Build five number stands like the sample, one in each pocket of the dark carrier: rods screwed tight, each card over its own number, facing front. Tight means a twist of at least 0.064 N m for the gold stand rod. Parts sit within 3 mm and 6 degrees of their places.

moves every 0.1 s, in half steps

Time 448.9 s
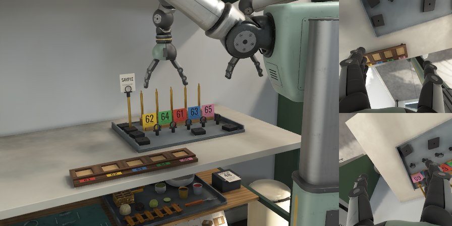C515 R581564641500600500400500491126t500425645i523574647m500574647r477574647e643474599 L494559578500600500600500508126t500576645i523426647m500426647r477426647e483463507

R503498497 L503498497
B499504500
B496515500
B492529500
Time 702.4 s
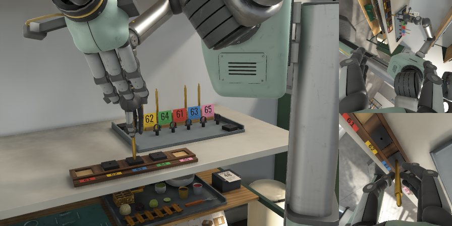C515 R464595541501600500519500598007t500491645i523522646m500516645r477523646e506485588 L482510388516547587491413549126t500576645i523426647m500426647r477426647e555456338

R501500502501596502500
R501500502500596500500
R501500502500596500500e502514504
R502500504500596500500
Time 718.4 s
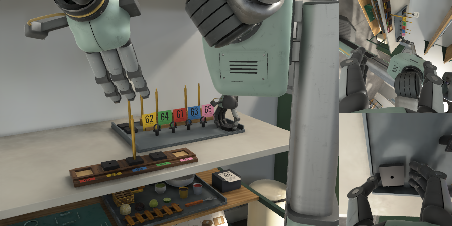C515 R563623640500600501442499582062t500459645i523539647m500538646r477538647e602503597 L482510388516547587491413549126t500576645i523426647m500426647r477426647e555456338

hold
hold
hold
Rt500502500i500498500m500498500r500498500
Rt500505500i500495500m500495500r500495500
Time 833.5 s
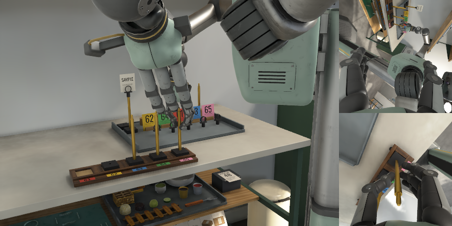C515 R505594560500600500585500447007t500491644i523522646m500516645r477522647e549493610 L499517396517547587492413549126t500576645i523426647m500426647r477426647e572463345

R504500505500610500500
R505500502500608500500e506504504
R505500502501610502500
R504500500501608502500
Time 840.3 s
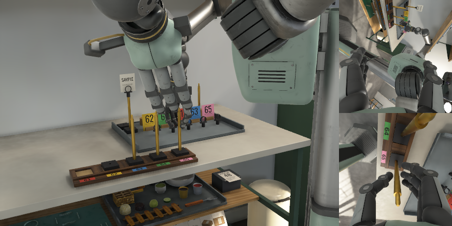C515 R506594559500600500435500576012t500487645i523522646m500517645r477522647e548488609 L499517396517547587492413549126t500576645i523426647m500426647r477426647e572462345

Rt500505500m500489496
Rm500490496
Rt500504500m500490496
Rt500506499
Rt500508498
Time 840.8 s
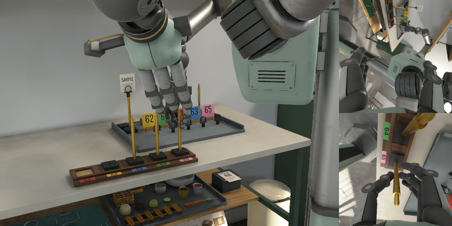C515 R506594559500600500435500576008t500489646i523522646m500514644r477522647e548488609 L499517396517547587492413549126t500576645i523426647m500426647r477426647e572462345

Rt500509497
Rt500510496
Rt500510495
hold
R503500501500504500500
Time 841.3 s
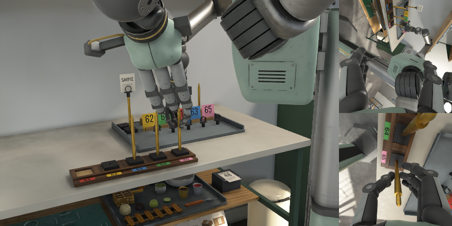C515 R506594559500600500436500576007t500491645i523522646m500515644r477522647e548488609 L499517396517547587492413549126t500576645i523426647m500426647r477426647e572462345

R503498501500516500500
R502498499500534500500
R501498497500566500500
R499498498500594500500
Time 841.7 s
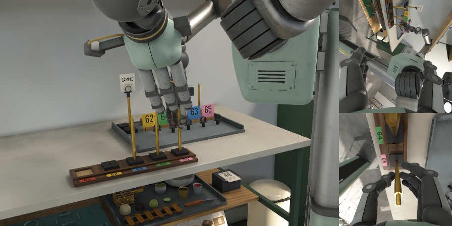C515 R506594559501600500467500594007t500491645i523522646m500516645r477522647e547489609 L499517396517547587492413549126t500576645i523426647m500426647r477426647e572462345

R500498500500606500500e500502500
R500498500501610502500
R500498500501608502500
R499498503498608501500e503504501
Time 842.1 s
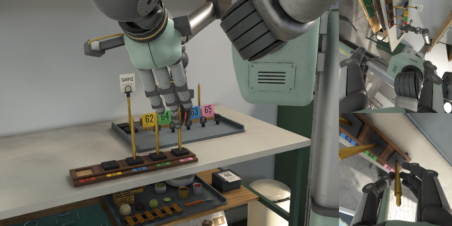C515 R505594559500600500546500589007t500491645i523522646m500516644r477522647e548490609 L499517396517547587492413549126t500576645i523426647m500426647r477426647e572463345

R499498503498610501500
R499500503500610500500
R501500502500608500500
R502500504500610500500e501504502
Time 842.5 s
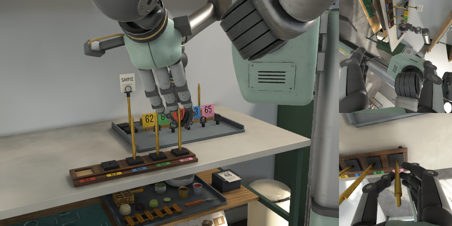C515 R505595559500600500596500527007t500491645i523522646m500516644r477522647e548492609 L499517396517547587492413549126t500576645i523426647m500426647r477426647e572463345

R502500504500610500500
R502500504500612500500
R503500503500610500500e506506504
R503498503500608500500
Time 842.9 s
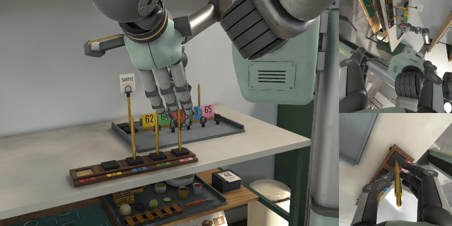C515 R505595560500600500585500448007t500491645i523522646m500516644r477522647e549493610 L499517396517547587492413549126t500576645i523426647m500426647r477426647e572463345

R505498502500610500500
R504500500500610500500e503504503
R504500500498610501500
R504498500500610500500
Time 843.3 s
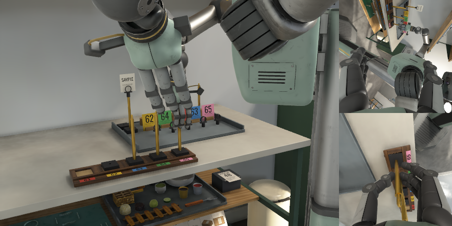C515 R506595560499600500520500402007t500491645i523522646m500516644r477522647e550495610 L499517396517547587492413549126t500576645i523426647m500426647r477426647e572463345

R506500499500610500500e503502503
R506500499500610500500
R504500500500610500500
R504500498500610500500e501506502
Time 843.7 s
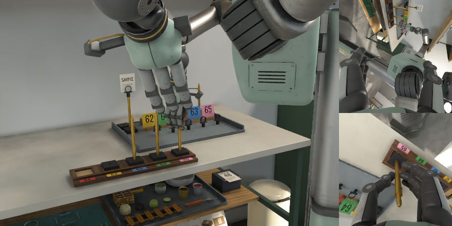C515 R506595560500600500442500418007t500491645i523522646m500516644r477522647e551496611 L499517396517547587492413549126t500576645i523426647m500426647r477426647e572463345

R504500498500610500500
R504500498500610500500
R504500498500612500500e500502500
R503500497501608502500
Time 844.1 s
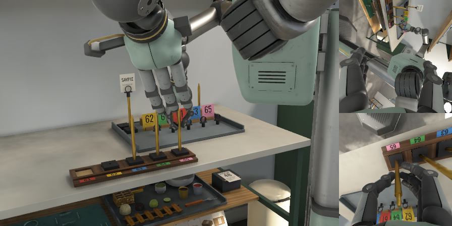C515 R507595560500600501401500487007t500491645i523522646m500516644r477522647e551497611 L499517396517547587492413549126t500576645i523426647m500426647r477426647e572463345

R501498497501592502500
R502498499500572500500
R500498500500550500500
R502500499498530501500
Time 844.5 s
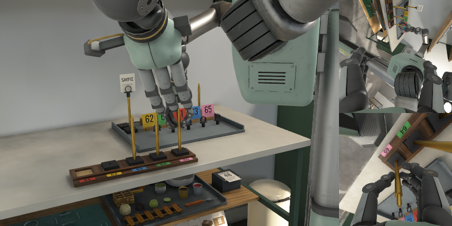C515 R506595559500600501406500534007t500491645i523522646m500516644r477522647e551498611 L499517396517547587492413549126t500576645i523426647m500426647r477426647e572463345

R502500499498514501500
hold
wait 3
Rt500491500m500506500
Rt500494498m500505499
